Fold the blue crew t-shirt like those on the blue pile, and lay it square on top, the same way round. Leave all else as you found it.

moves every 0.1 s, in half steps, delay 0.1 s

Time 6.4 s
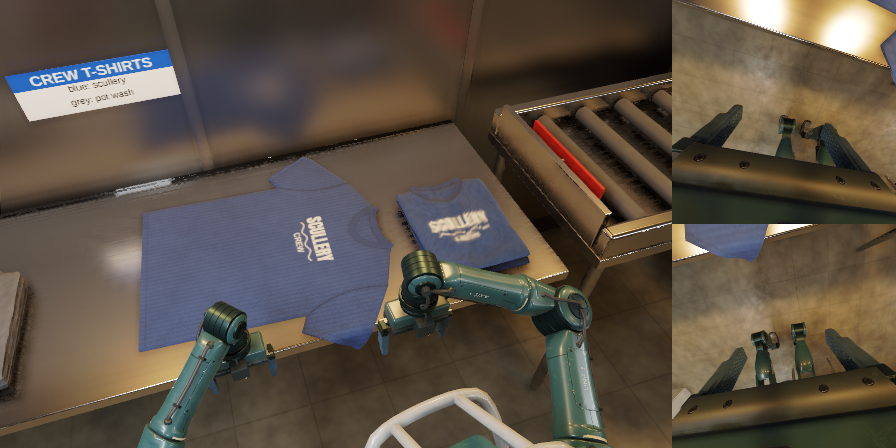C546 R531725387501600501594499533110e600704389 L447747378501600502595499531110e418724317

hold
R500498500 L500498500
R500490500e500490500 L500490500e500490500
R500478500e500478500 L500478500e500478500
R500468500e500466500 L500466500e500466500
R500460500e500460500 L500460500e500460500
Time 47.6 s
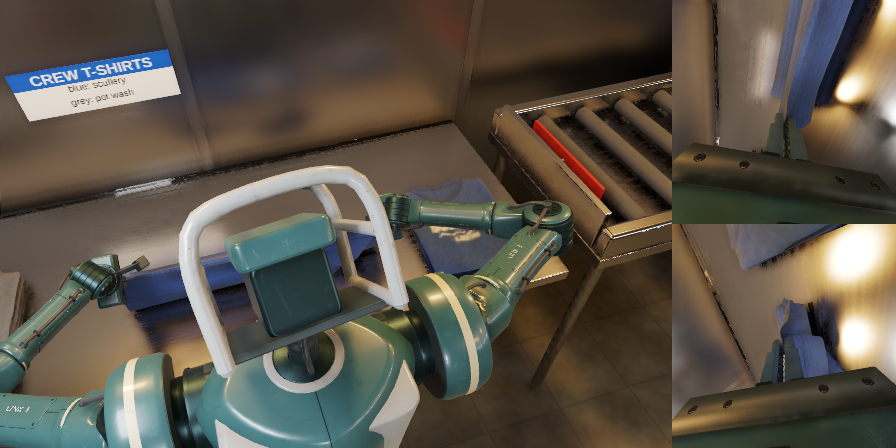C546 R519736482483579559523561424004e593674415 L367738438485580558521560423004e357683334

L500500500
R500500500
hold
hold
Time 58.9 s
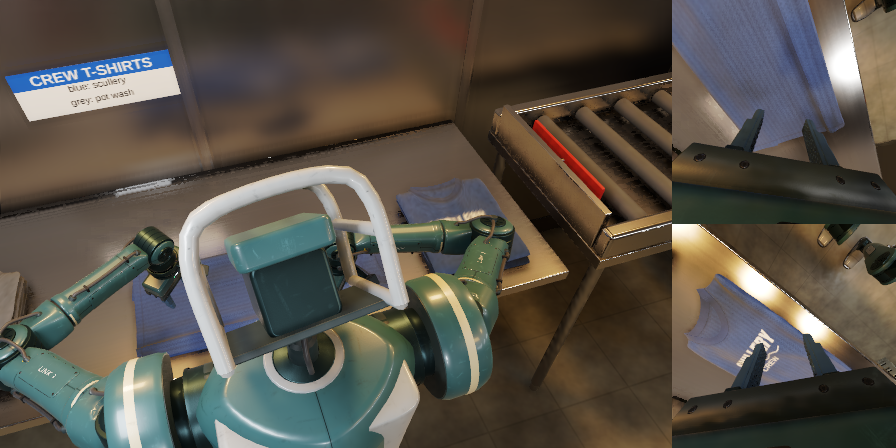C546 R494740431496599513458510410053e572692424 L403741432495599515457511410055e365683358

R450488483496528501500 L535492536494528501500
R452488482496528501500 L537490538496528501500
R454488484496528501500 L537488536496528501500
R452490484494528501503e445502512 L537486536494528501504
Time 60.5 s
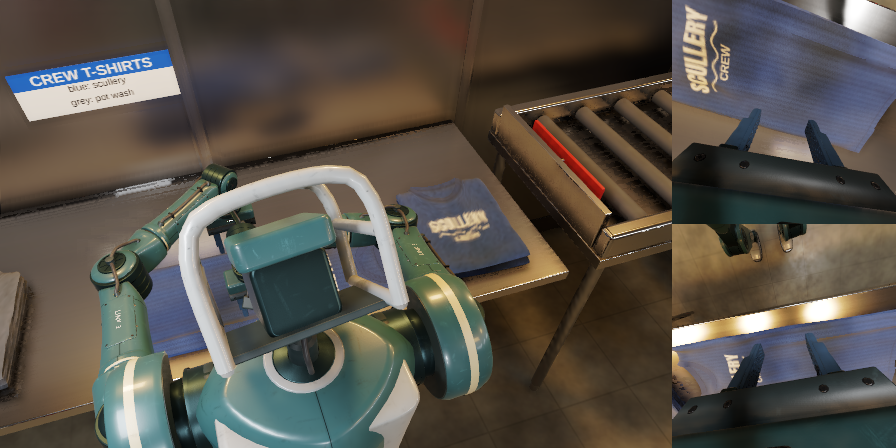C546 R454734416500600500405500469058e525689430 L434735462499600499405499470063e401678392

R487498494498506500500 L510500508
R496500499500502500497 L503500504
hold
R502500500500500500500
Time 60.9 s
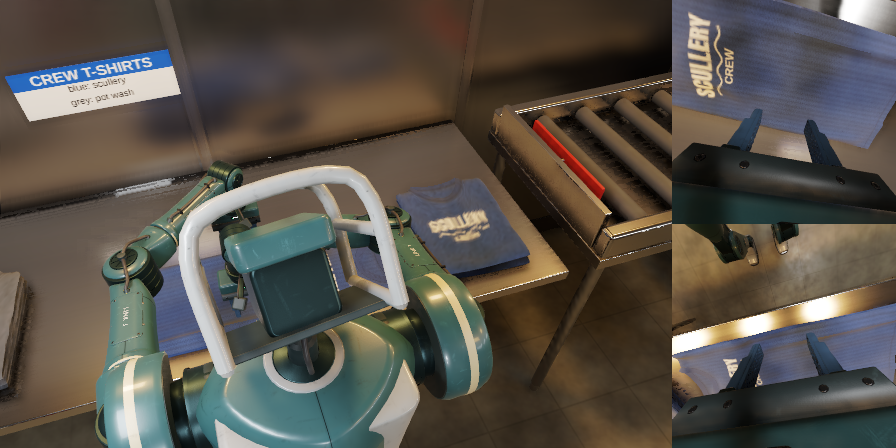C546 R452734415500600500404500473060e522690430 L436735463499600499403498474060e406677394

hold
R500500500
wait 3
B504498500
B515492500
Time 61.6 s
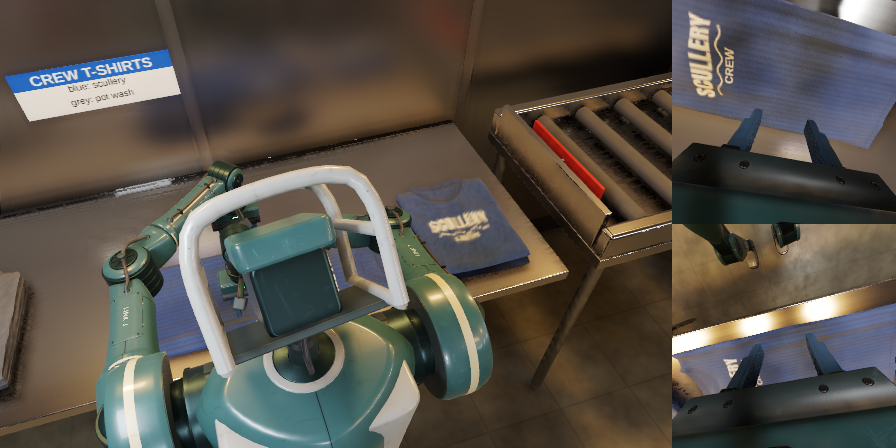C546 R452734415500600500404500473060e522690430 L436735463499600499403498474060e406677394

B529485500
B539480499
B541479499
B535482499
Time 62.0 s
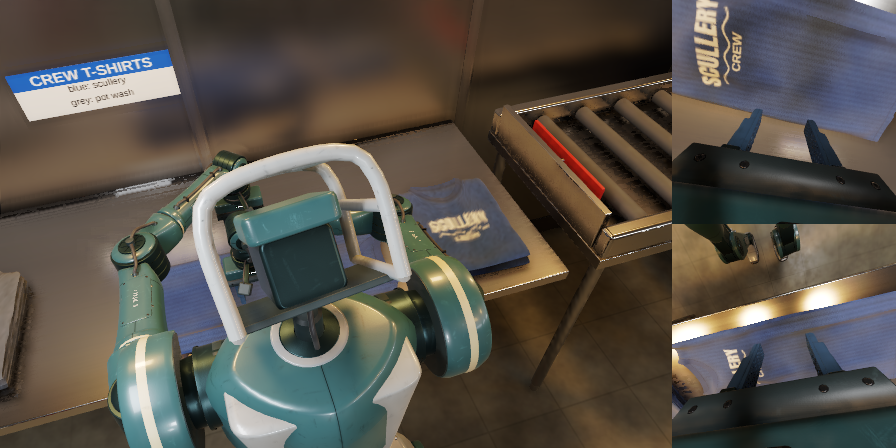C546 R454734426500600500404500473060e524690441 L438735475499600499403499474060e408677405

B521489500
hold
hold
hold
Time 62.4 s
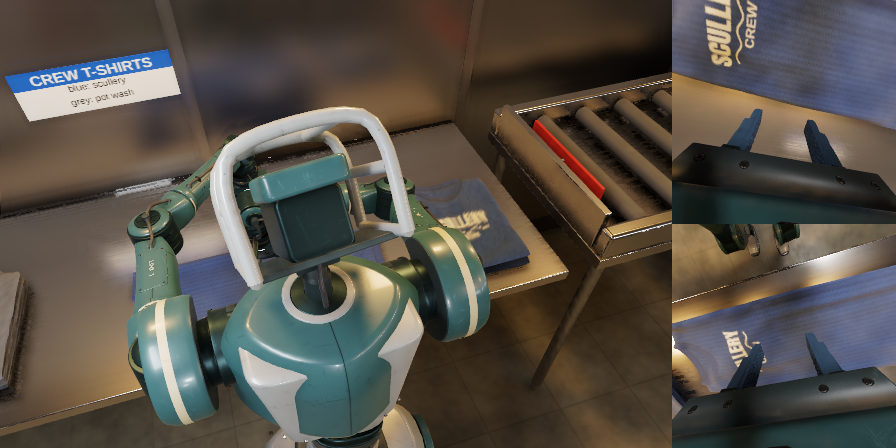C546 R456734438500600499404499473060e526690453 L440736487499600498403498474060e410677417

hold
hold
hold
hold
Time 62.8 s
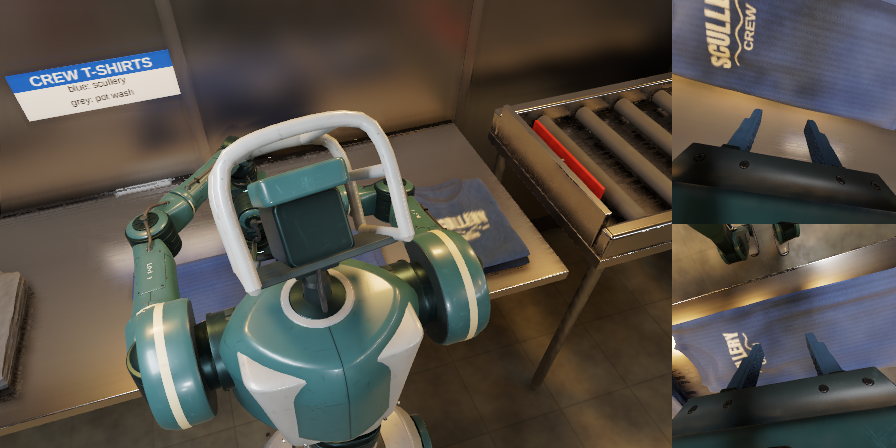C546 R455734437500600500404499473060e526690452 L440735486499600499403498474060e410677416

R502510500 L500510498
R502524500500500500505 L500522498500500500505
R500538498 L500536498
R497546496 L498546498
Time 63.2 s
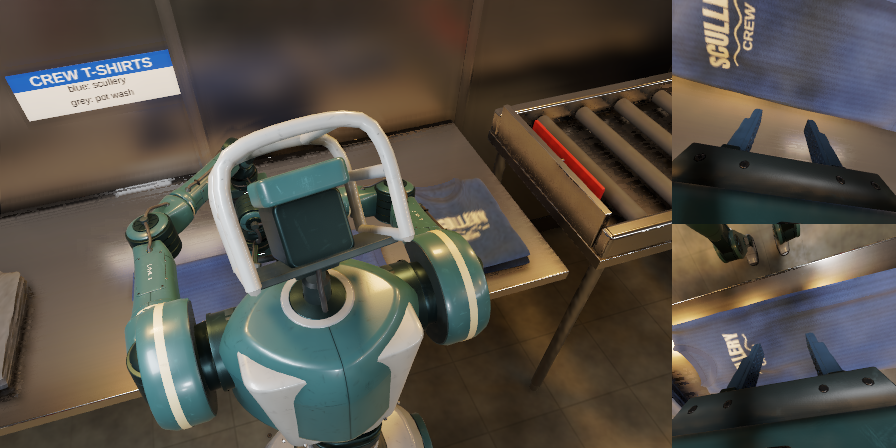C546 R456736437500600500404500473060e526691452 L440737485499600499403499474063e410679416

R495556497 L498556498
R497564496 L497560496
R498566498500498500500 L497562496500498500500
R498566498 L497562494
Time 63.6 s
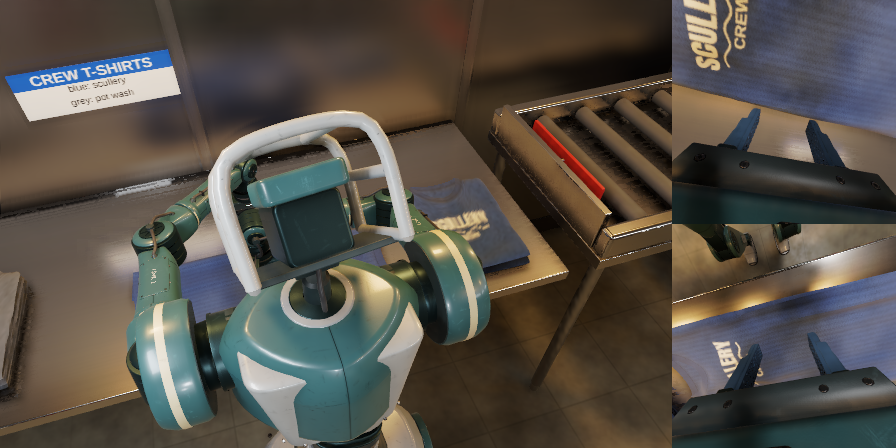C546 R455748437500600500404500473065e527696450 L439748485499600499403499474065e411684416

R496562499 L499560496
R495562497500500502504 L502560498500500500504
R497556496 L502556498
R499548496 L498550498
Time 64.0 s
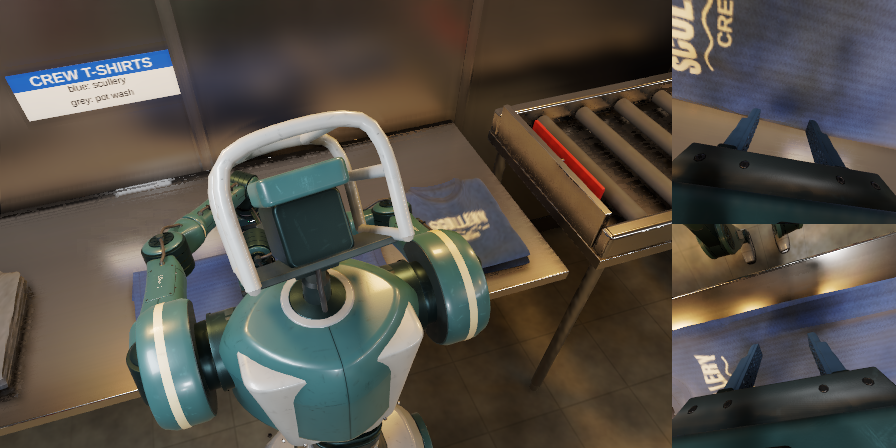C546 R454762436500600499404499472067e526702447 L439762484499600498404498473066e414691415

R500538498500500500497 L496538499502500500497
R500528498 L495530497
R500514500 L498516498
hold
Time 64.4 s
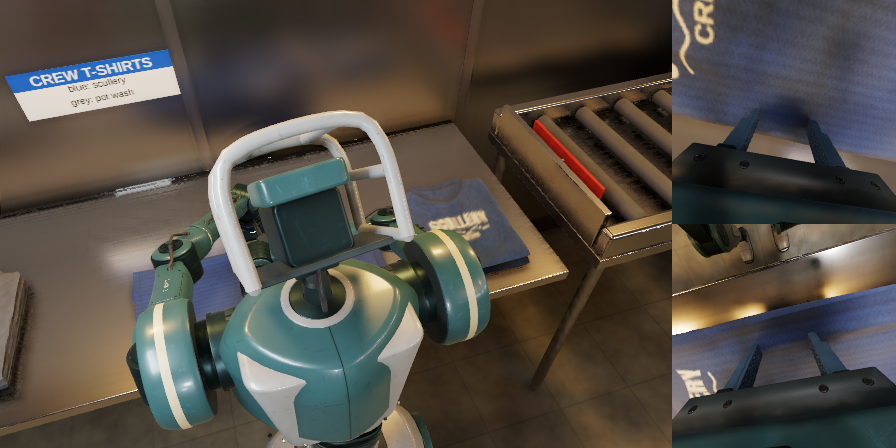C546 R454770436499600500404499472066e526705445 L438770484499600499404499473066e417695414

hold
hold
R500500500
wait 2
R500504500 L500504500
R500510500 L500510500
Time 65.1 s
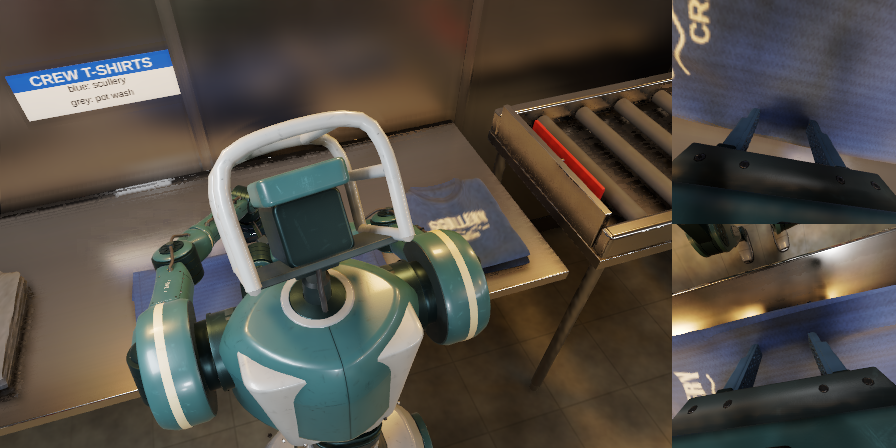C546 R454771436499600500404499472066e526706445 L438771484499600499404499473066e417695414

R500516500 L502516500
R500516500 L500516502
R500514500 L500514502
R500512500 L500512500
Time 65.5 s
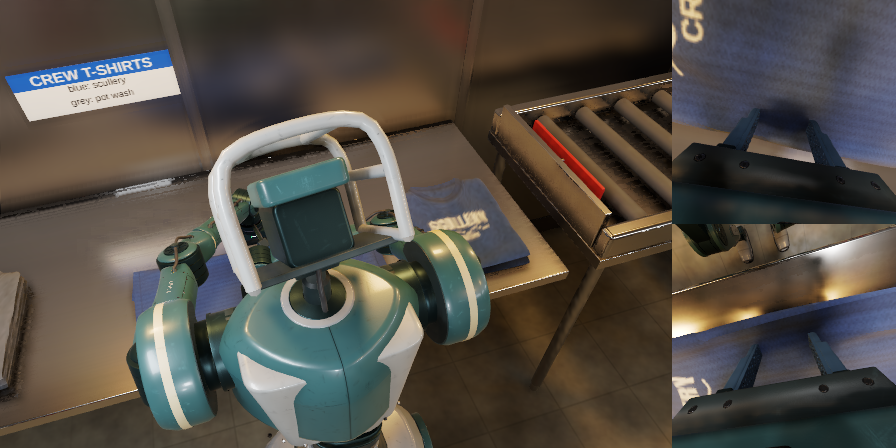C546 R454773436499600500404499472066e526707444 L439774484499600499404499473066e419696414

R500510500
hold
R502508500
L500508498
R500506500
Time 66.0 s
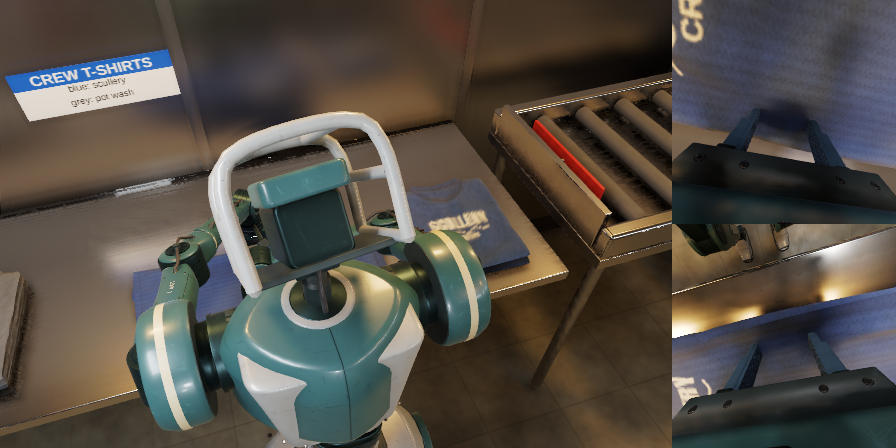C546 R454773436499600500404499472066e526707444 L439774484499600499404499473066e420697414

hold
R500508500
L500508500
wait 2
R500506500498498500491 L500508498498500498491
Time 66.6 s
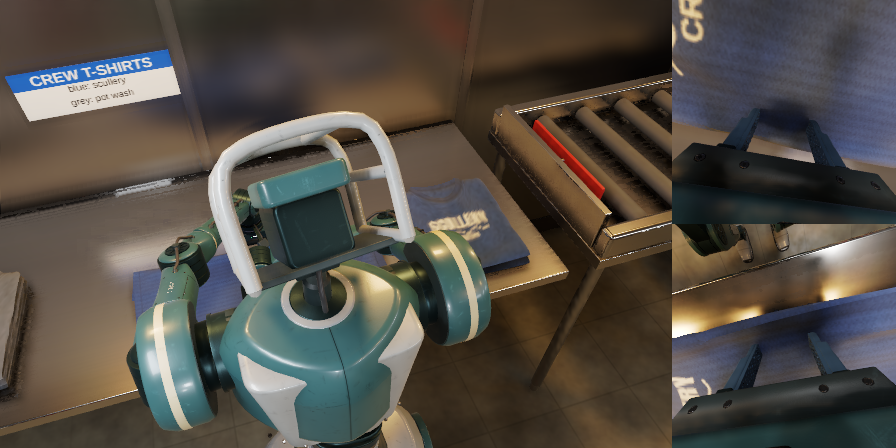C546 R454773436499600500404499472066e525707444 L439774484499600499404499473066e420697414

hold
R502508500
L500508500
R502508500500502500494 L500508500500500500494
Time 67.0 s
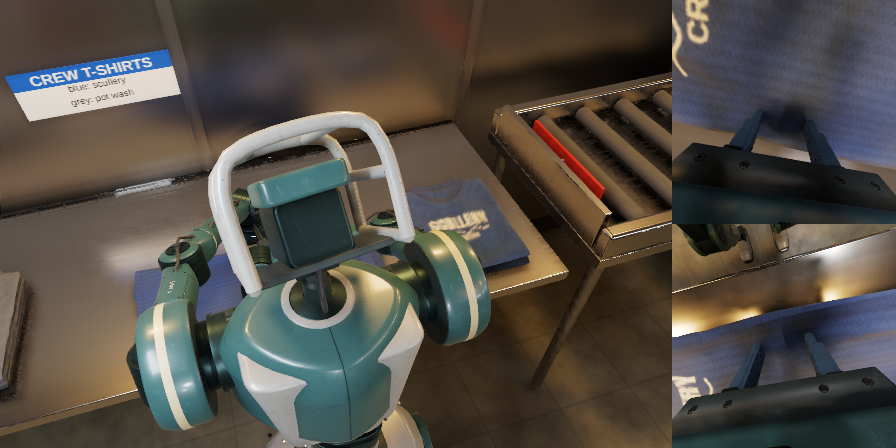C546 R454773436499600499404499471057e526707444 L439774484500600498404499473057e420697414

hold
R502506500500500500492 L498508498500500500492
hold
R500508502
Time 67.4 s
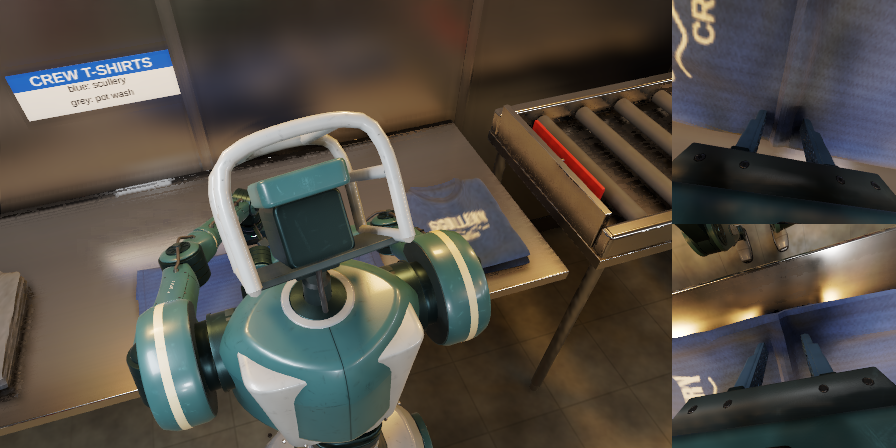C546 R454773435499600500404499472044e526707444 L439774484499600499404499473044e420697414

L500510498
R500508500500500498492 L500510498500500500492
L500508498
R502508500
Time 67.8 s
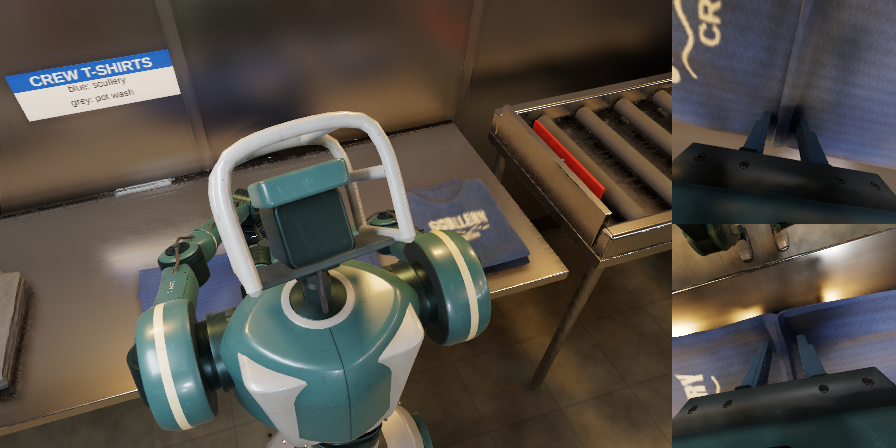C546 R454773435499600500404499471036e525707444 L439774484499600499404499473037e420697414

R502506500498500500500 L498510498
R502508500498500500493 L498510498498498500493
hold
R502508502500500500492 L500508498498500500492
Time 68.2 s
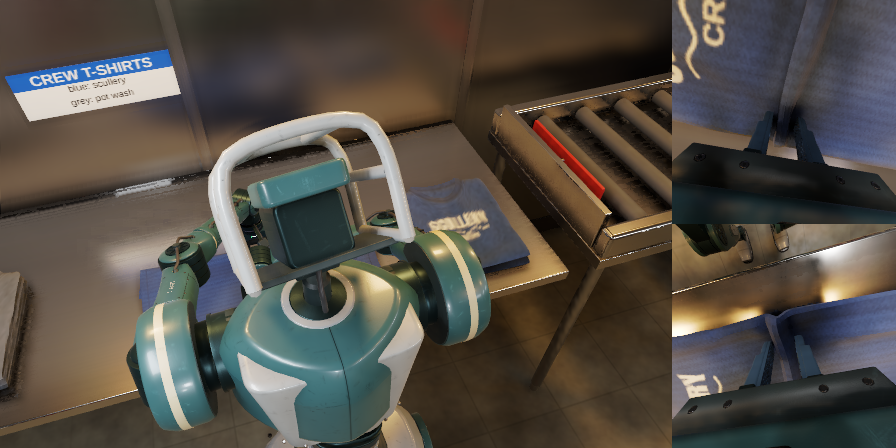C546 R454773435499600499404499471030e526707444 L439774484499600499404499473031e420697414

hold
hold
hold
R502506500500500498493 L500510498500500500491
hold
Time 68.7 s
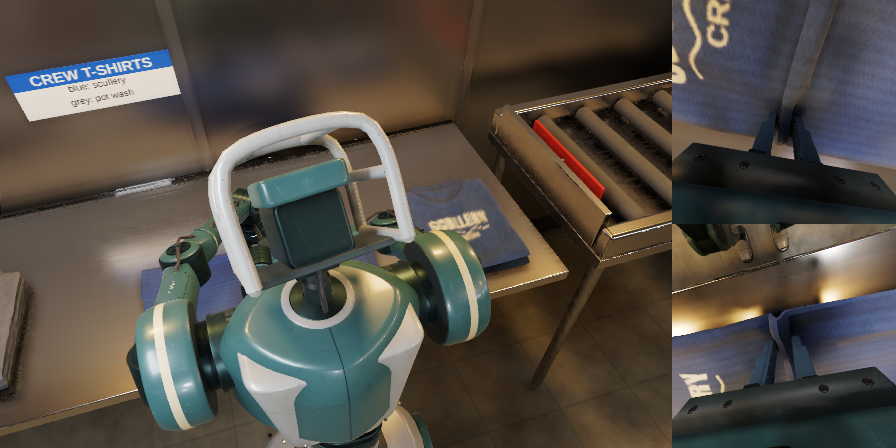C546 R454773436499600500404499471023e526707444 L439774484499600499404499473024e420697414

R500508500 L498508498
hold
R500508500498500500492 L498510498498500500492
R500508500498500500492 L498510498500500500492
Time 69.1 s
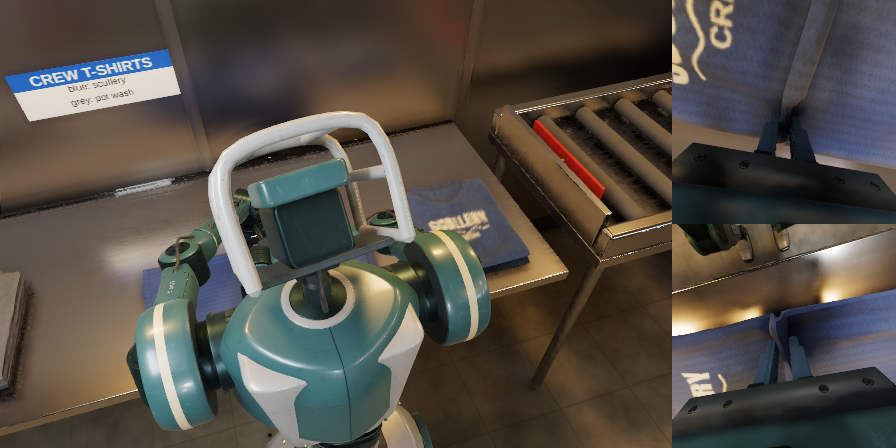C546 R454773436499600500404499471017e525707444 L439774484499600499404499473017e420697414

R502508500500502500495 L500508498500500500495
R502508500500502500495 L498508498500500500495
L498510498
hold
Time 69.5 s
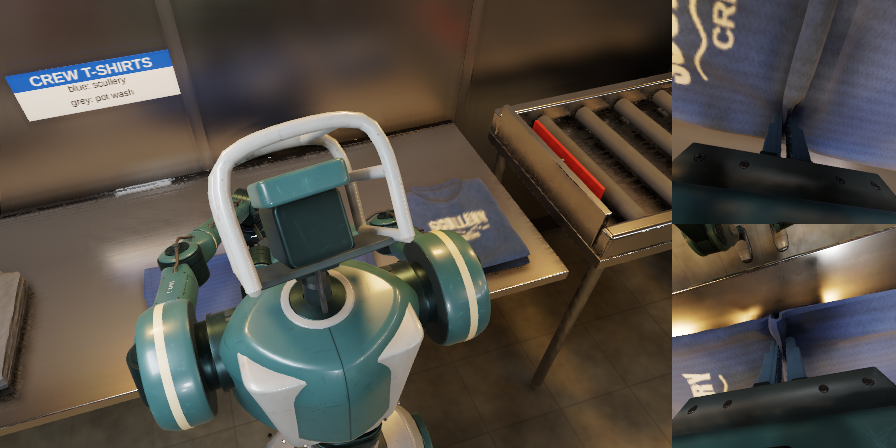C546 R454773435499600500404499472008e526707444 L439774484499600499404499473008e420697414

L498508498498500500500
hold
hold
hold
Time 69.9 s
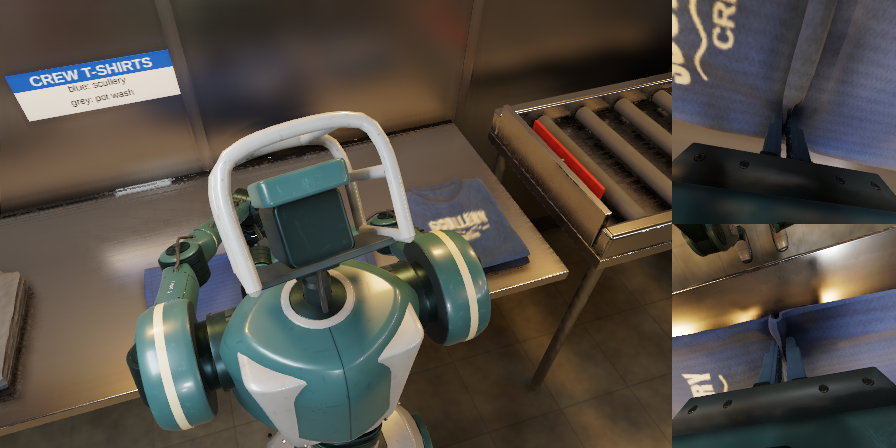C546 R454773435498600500404498472008e526707444 L439774484499600499404499473008e420697414

R502502500 L498504498
R502496500 L500498498
R502486500 L500488498
R502476502 L498476498500502500500
R500466502 L496466499
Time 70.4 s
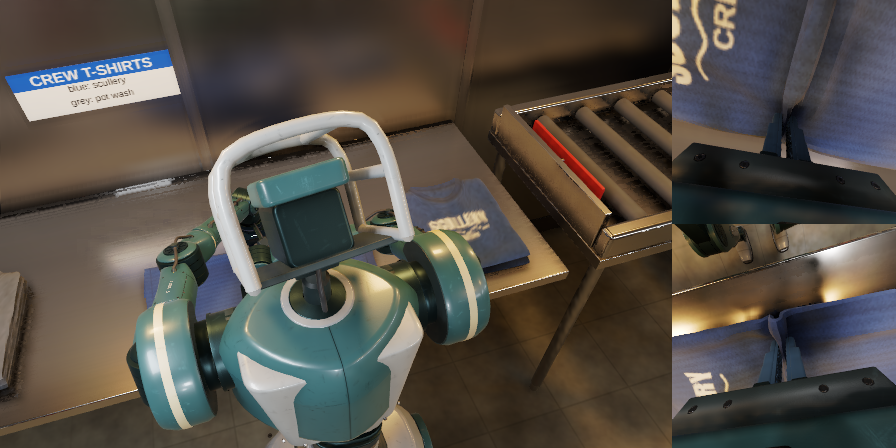C546 R454772435499600499404499472008e526706444 L439773484499600498404499473008e419696414

R500458500500502498500 L498460500500504500500
R500454500 L500456502
R498452502 L503452504
R498452502 L502450502
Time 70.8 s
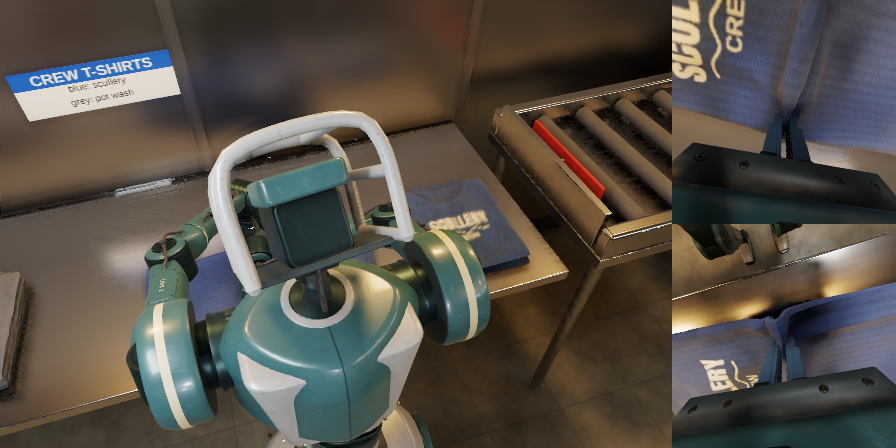C546 R454763436500600499404500473008e526703446 L438765484499600499403499475008e414693414

R500452500 L500450500
R500452500 L498448500
R498452500 L500448502
R498450502 L500448502
